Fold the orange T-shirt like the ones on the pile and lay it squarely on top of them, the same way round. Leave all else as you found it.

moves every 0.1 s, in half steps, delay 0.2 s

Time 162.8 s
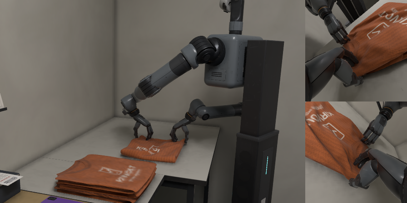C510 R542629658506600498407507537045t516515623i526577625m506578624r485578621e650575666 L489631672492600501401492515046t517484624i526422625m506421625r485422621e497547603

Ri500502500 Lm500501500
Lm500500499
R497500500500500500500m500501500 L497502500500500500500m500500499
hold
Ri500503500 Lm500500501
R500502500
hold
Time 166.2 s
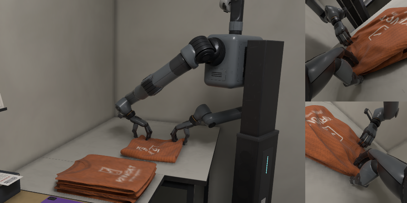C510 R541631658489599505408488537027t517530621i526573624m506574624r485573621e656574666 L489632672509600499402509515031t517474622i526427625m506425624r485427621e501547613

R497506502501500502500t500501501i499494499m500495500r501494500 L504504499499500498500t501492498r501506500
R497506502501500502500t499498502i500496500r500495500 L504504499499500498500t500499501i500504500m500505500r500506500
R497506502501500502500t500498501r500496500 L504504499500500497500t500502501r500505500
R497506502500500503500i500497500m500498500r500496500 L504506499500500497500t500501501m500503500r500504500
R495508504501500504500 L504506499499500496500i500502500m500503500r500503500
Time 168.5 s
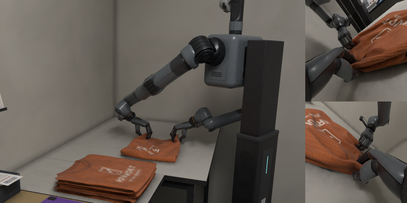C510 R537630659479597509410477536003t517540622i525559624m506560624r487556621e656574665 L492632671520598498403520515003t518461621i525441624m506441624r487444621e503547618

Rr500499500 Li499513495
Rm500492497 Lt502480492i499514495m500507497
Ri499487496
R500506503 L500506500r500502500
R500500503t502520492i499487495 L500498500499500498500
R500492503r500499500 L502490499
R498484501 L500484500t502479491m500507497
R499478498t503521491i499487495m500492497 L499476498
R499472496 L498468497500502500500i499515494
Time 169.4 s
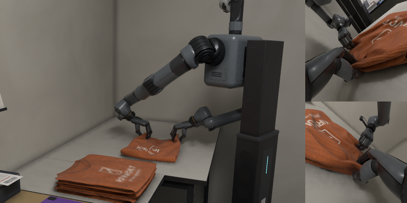C510 R537629660479597508409478536003t517539622i525558624m506560624r487555621e656574665 L492630671520598497403521515002t518461622i525441625m506442624r487446622e502547616

R499466496 L499466496
R498460494r500499500 L499462496
R497458492503500500500 L500458493502500499500m500507497
R496452491504500499500 L497450490503500498500
R497446490504500499500e493502498 L496446488503500498500
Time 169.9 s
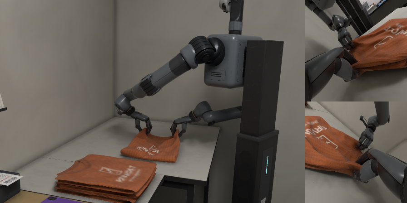C510 R537620659479597509409477536003t517540622i525558624m506559624r487554621e657574664 L492621670520598497403520516002t518461622i525441625m506442624r487446622e497545607

R496442488504500499500e490502497 L496442488503500498500
R497444490505500496500e487504493 L496444491504500499500
R498464494 L498464494
R498488497
L500500500500500497500
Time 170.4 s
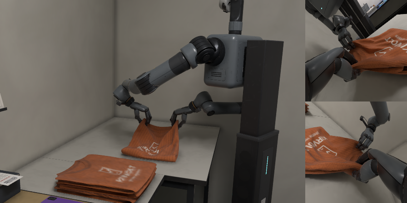C510 R536606656480597513409477535003t517540622i525558624m506559624r487554621e655574663 L491607667521598501403520516002t518461622i525441625m506442624r487446622e493542598

hold
R501500502 L501500502
hold
hold
hold
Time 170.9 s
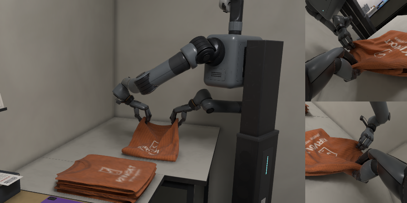C510 R536605656481597513409477535003t517540622i525558624m506559624r487554621e654574663 L491606667522598501404522516002t518461622i525441625m506442624r487446622e493542598

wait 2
R500498500 L500498500
R500488500e501488502 L500490500e497484500
R500472500e501472502 L500474500e497468500
R502460499e501460502 L500458500e499458498
R502450499e502458499 L502448499e498456497
R500448500e502458499 L502450499e498456497
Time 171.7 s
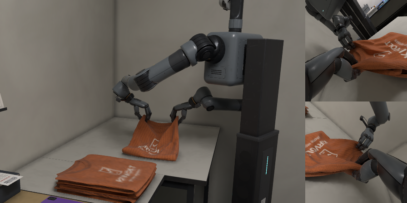C510 R536600656481597513409477535003t517540622i525558624m506559624r487554621e654569663 L491601667522598501404521516002t518461622i525441625m506442624r487446622e493537598

R500454500e500458500 L502454499e499458498
R500460500e501458502 L500460500e500458500
R500464500e503458500 L500464500e501460502
R500472500e504458502 L500472500e502462503
L500486500
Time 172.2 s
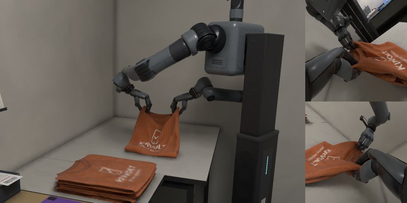C510 R536587656481597513409477535003t517540622i525558624m506559624r487554621e654558662 L491589667522598501404522516002t518461622i525441625m506442624r487446622e493525597

hold
hold
hold
hold
hold
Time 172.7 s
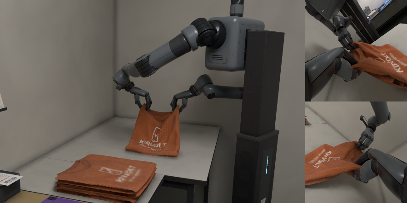C510 R536586656481597513409477535003t517540622i525558624m506559624r487554621e654555663 L491587667522598501404522516002t518461622i525441625m506442624r487446622e493522598

hold
Re500500513
R500498500e494500532
Re491500544
R500492503e490500540 L500492500
R498474501e491502522 L496474498
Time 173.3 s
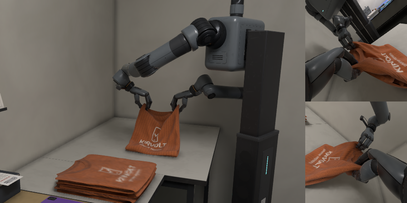C510 R536586655481597513409477535003t517540622i525558624m506559624r487554621e653555668 L491587667522598501404522516002t518461622i525441625m506442624r487446622e493522598

R494458499500498503500 L491458494498498501500
R494454499 L490454493
R494454499500496500500 L491454494501496502500
R494454502 L492456496
R492456503500496500500 L493458498500496500500
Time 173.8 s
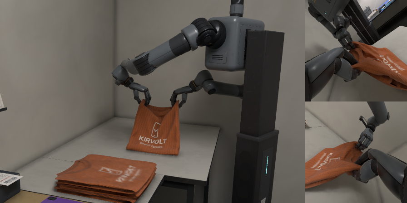C510 R535577656479597513409476534003t517540622i525558624m506559624r487554621e650555671 L489578666521598501403521515002t518461622i525441625m506442624r487446622e490519594

R492456503500494500500 L492456499500494500500
R492456503500494500500 L492458499500494500500
R494458505500494500500e477502515 L492458499500494500500e490480490
R493458508500494500500e471498537 L494458499499494498500e484470489
R494458512501492502500e471494547 L493456500502492499500e485464487
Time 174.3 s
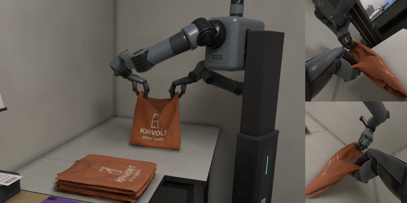C510 R533565656479597512407476529003t517540622i525558624m506559624r487554621e645556672 L487567665520598503403520510002t518461622i525441625m506442624r487446622e488515591

R495456516503488500500e477496530 L491458502502490499500
R496456521502486499500e484500509 L493456500502486499500
R497458522500486500500 L494456499502484499500
R498460527502486499500 L494460499502484499500r500501499
R499464531502484499500 L496464501502484499500
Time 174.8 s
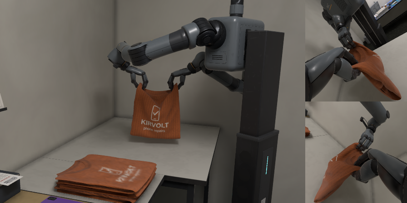C510 R532554661477597511405476519003t518540622i525558624m506559624r487554621e639555679 L485555666521598506402521501002t517461622i525441625m506442624r487446622e485508586

R497468532503482500500 L496468501502484499500
R497472532503482500500 L500472500503484500500
R497476532500484500500 L500476500503484500500
R497476532500484500500 L501478502502482499500
R496478534503482500500 L502478503502482499500
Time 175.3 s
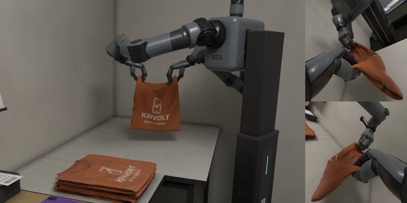C510 R531545669476597509403476504003t518540622i525558624m506559624r487554621e637553688 L484546666520597511403521486002t517461622i525441625m506442624r487446621e485505580

R495480536503482500500 L504480505503482500500
R495480539500482500500 L503480508503482500500
R496480541500482500500 L506480508501482502500r500501500
R497482542501482502500 L506482511501480502500
R497482542503480500500m500492497 L507482512503480500500
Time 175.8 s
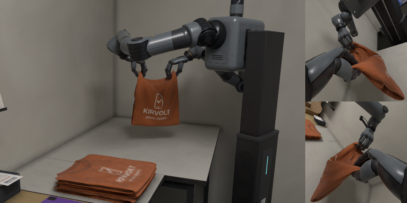C510 R529539678475596506404476487003t518540622i525559624m506559624r487553621e636550696 L485540667517597516407521470002t517461622i525441625m506442624r487446621e485503574

R497482545503480500500 L510482513503480500500
R495484546501478502500 L509484516503478500500
R495486549500478500500i499486495 L508486517503478500500
R496488551500478500500 L511488517503478500500
R496488551501478502500 L512488519503478500500
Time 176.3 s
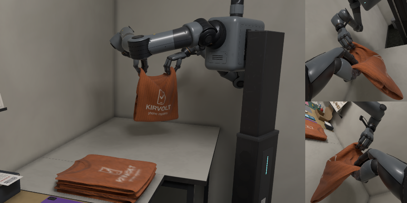C510 R528535690473596504409475468002t519540622i525559624m506559624r487553621e635544706 L487536672512597521414521453002t517461622i525442625m506442624r487446621e486501570

R496490554501478502500t501521491 L513488520501478502500
R495490556501476502500m500492497 L516490521501476502500
R495492556501476502500 L516494521503476500500
R495494556501476502500t501522491i499485494r500499500 L514496522503476500500
R496496548501478502500 L512498519501478502500
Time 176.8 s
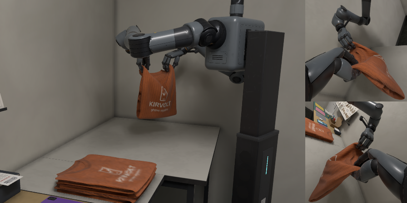C510 R526532705472596499418475448002t519540622i525559625m506559625r487553621e633538714 L490533677507597525426521436002t516461622i525442625m506442624r487446621e487499566

R498498527 L507498510
Rm500491496
Rt501522490
hold
L500500500
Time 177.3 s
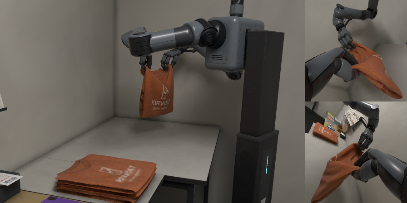C510 R525531713471596496425475439002t519540623i525559625m506559625r487553621e631535717 L492533680503597526434521428002t516461622i525442625m506442624r487446621e487499565

hold
hold
hold
hold
hold
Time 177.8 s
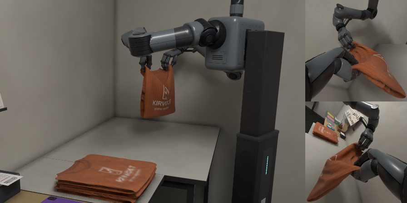C510 R525532713471596497425475439002t519540623i525559625m506559625r487553621e631535717 L492533681503597526434522428002t516461622i525442625m506442624r487446621e487499565

hold
hold
hold
hold
hold
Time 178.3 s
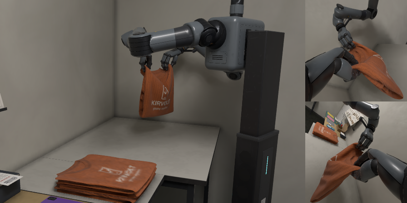C510 R525531713471596497425475439002t519540623i525559625m506559625r487553621e631535717 L492533680503596526434522428002t516461622i525442625m506442624r487446621e487499565

hold
hold
B497500500
B487500502
B473500505
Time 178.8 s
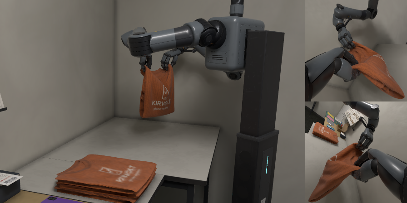C510 R525532713471596497425475439002t519540623i525559625m506559625r487553621e632535716 L492533680503597526434522428002t516461622i525442625m506442624r487446621e487499565

B459500508
B449499511
B444499512
L507494490501498502500 B443499511
B448500508
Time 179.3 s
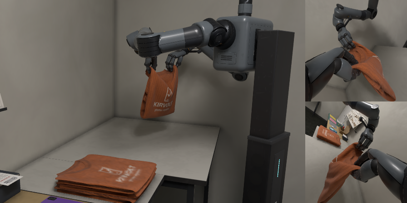C510 R536532697471596496426475437002t519540623i525559625m506559625r487553621e644535701 L503533664503597526436522426002t516461622i525442625m506442624r487446621e504499545

B457500507
B470500505
B485500504
B497500503
B501500506
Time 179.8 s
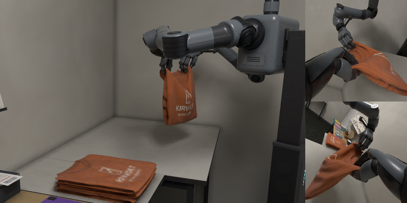C510 R551531677471596495428475435002t519540623i525559625m506559625r487553621e656535687 L519532643501596527439522424002t516461622i525442625m506442624r487446621e520499528

B500500512
B499500519
B498500525
R504496492500498500500 B497500531
B497500536
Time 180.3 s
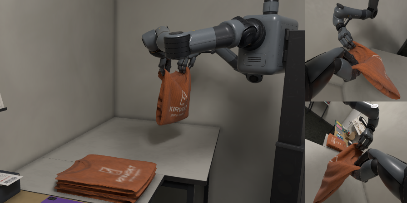C510 R546532675472596494431475432002t519540623i525559625m506559625r487553621e651535688 L516533639500597526442521421002t516461622i525442625m506442624r487446621e523499522

L497500500 B497500541
B497500546
B496500551
R502498496 L502498496 B496500556
B496500560
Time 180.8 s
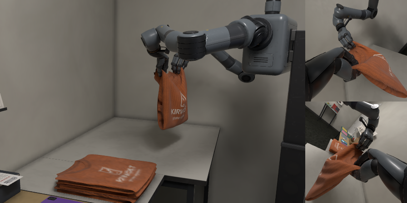C510 R534532658473596489443475422002t519540623i525559625m506559625r487553621e635535688 L510533618496597526455521413002t516461622i524442624m506442624r487446621e536499503

B495500565
B494500569
B495499572
B495499575
B494499578
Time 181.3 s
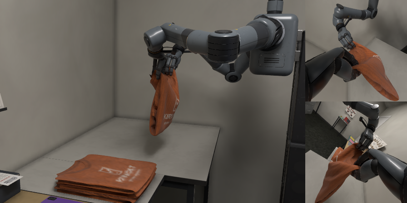C510 R522532629477596483463475411002t519540623i525559625m506559625r487553621e611535682 L508533585490596524477522405002t516461622i524442624m506442624r487446621e561498478

R502498499 B494499580
L503498498m500508497 B494499582
R502498499 B494499583
B493499585
B493499586
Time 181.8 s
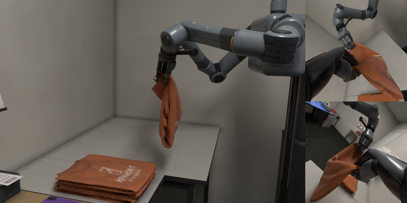C510 R516532590483596477491475404002t519540623i525559625m506559625r487553621e585535667 L515533544483596520506522403002t515461622i524442624m506442624r487446621e599498458

B494499586
B494499586
B494499585
B494499584
Lt505478491 B494499582
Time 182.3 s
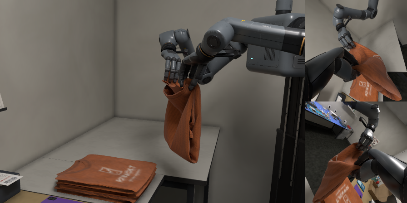C510 R523532549491596472523475406002t519540622i525559625m506559625r487553621e564535643 L537533504478596514537522410002t515461622i524443624m506442624r487446621e644498450

B494499581
Lr500502500 B494499578
B495499576
Li499514495 B495499573
B495499570
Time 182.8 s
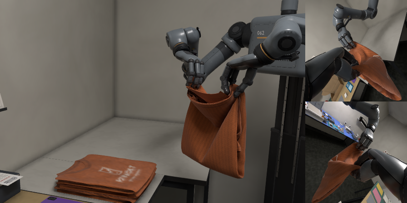C510 R541532513500596471550475417002t519540622i525559625m506559625r487553621e551535616 L569533475475596507563522425002t514461622i524443624m506442625r487447621e686498456

B495499566
Li499514494 B496499562
L500498503m500509496 B496499557
B496499553
R497500502 B497499548
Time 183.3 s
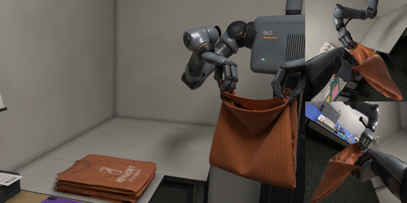C510 R564531489507596472569475433001t519541622i525559625m506559625r487553621e548535592 L600533460474596500580522443002t514461622i524444624m506442625r487447622e718498470

L498500501 B497499544
B497499538
B498499533
L498498501 B499499527
B499499522
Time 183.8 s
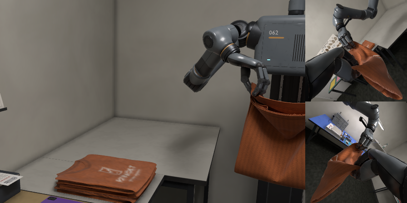C510 R582532477512596473580475445001t519541622i525559625m506558625r487553621e549535577 L623533454474596495588522458002t514461622i524444624m506442625r487447622e736499483

R498500501 B499499516
R497498502 B499499510
hold
B504499501
B510499500
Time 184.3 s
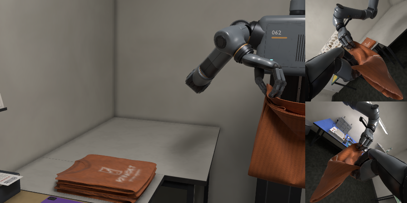C510 R589531473513596474583475450001t519541622i525559625m506558625r487553621e550535572 L632533453474596494591522463002t513461622i524444624m506442625r487447622e741499488

R498502497 L496500498 B517499502
B525500504
B532500507
B539500508
L499502496 B545500508
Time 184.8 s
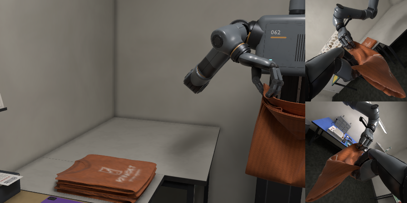C510 R584531467513596474583475449001t519541622i525559625m506558625r487553621e544535564 L626532446474596494590521462002t514461622i524444624m506442625r487447622e735499477

B550501508
B554501508
B559501506
B562501504
B565502504
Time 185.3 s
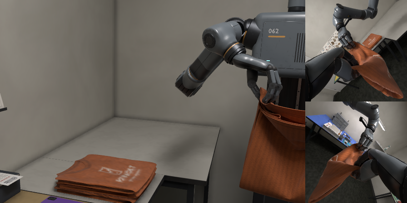C510 R572531443513596474583475450001t519541622i525559625m506558625r487553621e532535538 L614533422474596494590521463002t514461622i524444624m506442625r487447622e723499452

B566502504
R500500500 B567502502
B567502499
B566501499
B564501498
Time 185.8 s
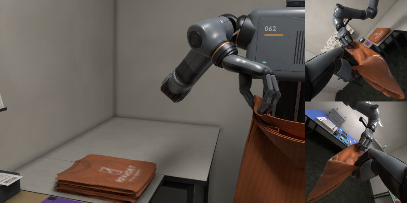C510 R557532410513596474583475450001t519541622i525559625m506558625r487553621e515535505 L599533389475596494591522463002t513461622i524444624m506442625r487447622e707499421

B561501498
B558501498
B554501497
B548501497
B542501497
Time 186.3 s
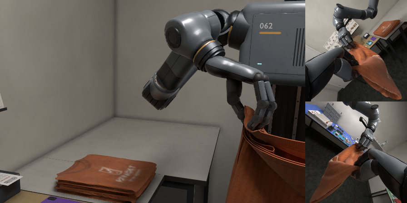C510 R542532380514596474583475451001t519541622i525559625m506558625r487553621e501535476 L583533359475597494591521463002t513461622i524444624m506442625r487447622e692499392

B536501498
B530501498
B523501498
B515501497
B508501498
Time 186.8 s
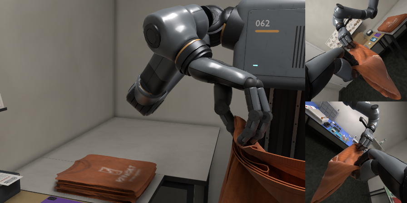C510 R532532361514596474583475450001t519541622i525559625m506558625r487553621e492535459 L574533341475597494591521463002t513461622i524444624m506442625r487447622e684499375

B502501498
B500501494
B500501487
B500501479
R496502498 B501501470
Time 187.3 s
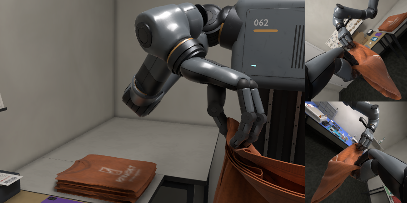C510 R529531361513596474582475449001t519541622i525559625m506558625r487553621e491535460 L571533339474596494590522461002t514461622i524444624m506442625r487447622e680499371

L494500499 B501501463
B501501456
R498498504 B502501450
L501498504 B502501444
R500498503500502500500 B502501438
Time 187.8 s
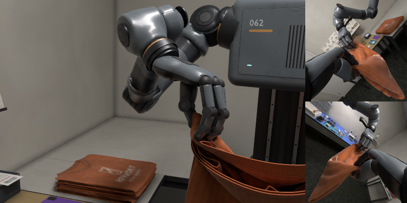C510 R514532370509596473575475438001t519541622i525559625m506559625r487553621e490535476 L552533343474596498584522450002t514461622i524444624m506442625r487447622e664499359

R498500501 B502501433
L498500501500502500500 B503501428
B503501424
B503501421
L500498503 B503501418
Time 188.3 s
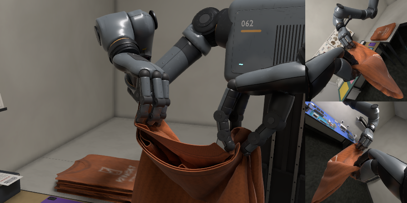C510 R492532393502596471557475421001t518541622i525559625m506559625r487553621e494535502 L522533357474596504569522430002t514461622i524444624m506442625r487448622e633499345

Lt505477490 B504501416
Ri499485494 B504501415
B504501414
B503501414
B503501415
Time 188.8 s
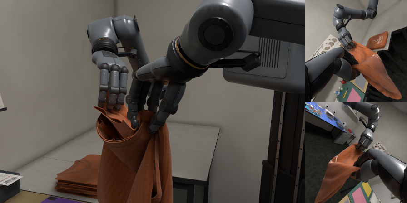C510 R472532428493596472530475408001t517541622i525558625m506559625r487553621e508535531 L490533385477596512544522413002t515461622i524444624m506442625r487448621e592499339

R502498503r500499500 B504501417
B504501420
B504501422
B503501425
Ri499485494 B503501430
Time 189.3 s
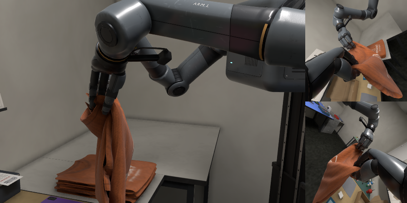C510 R464532467485596475501475403001t517541622i524558625m506559625r487552621e530535554 L468533420481596519516522404002t515461622i524443624m506442625r487448621e552499346

B503501435
B504501441
B503502447
R499500496 L500500497 B503502453
B503502460
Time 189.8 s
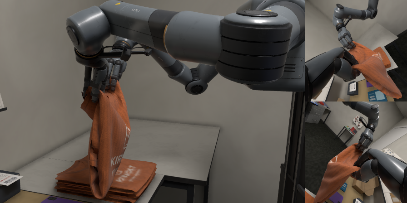C510 R467531499479596479477475406001t516540622i524558624m506559625r487552621e551535567 L459533453486597522492521403002t515461622i524443624m506442625r487448621e523499359

L500498497 B502502467
L500498497 B501502474
R502498499 B502502482
L502498496500498500500 B502502491
L499500496
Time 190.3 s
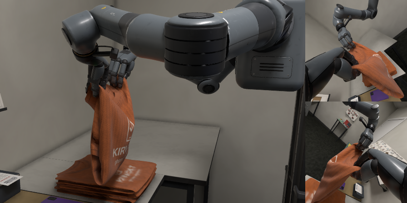C510 R471532515477596482465475410001t516540622i524557624m506559625r487552621e561535571 L458533470490597524479521405002t515461622i524443624m506442625r487448621e510499368

hold
R500498497
hold
hold
R501500502
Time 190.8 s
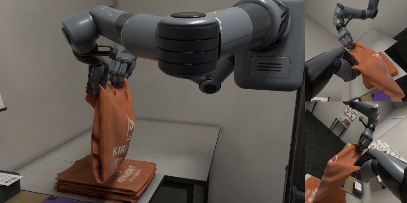C510 R471531516477596483464475410001t516540622i524557624m506559625r487552621e562535572 L457533471490597524479522405002t515461622i524443624m506442625r487448621e510499369

hold
hold
B500500500
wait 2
R515500513 L517500515
R529502528500498500500 L532502529
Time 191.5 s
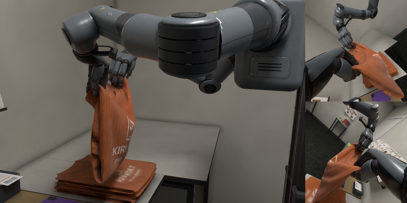C510 R471531516477596483464475410001t516540622i524557624m506559625r487552621e562535572 L457533471490597524479522405002t515461622i524443624m506442625r487448621e510499369

R535504536 L538504534
R535506536 L537504535
R534508532 L536506533
R531510531 L533510530502498499500
R530510530502498499500 L532512529
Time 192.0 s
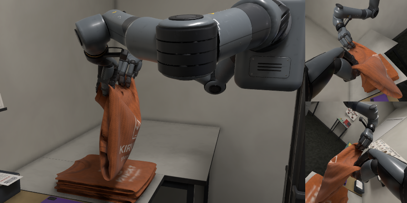C510 R478533524476596483465475410001t516540622i524557624m506559625r487552621e571536575 L465534479490597524479521405002t515461622i524443624m506442625r487448621e509500370

R530512530 L532512529
R530512530 L531512531
R530514530 L531512531
R530516530 L530514530
R529518528 L529518528
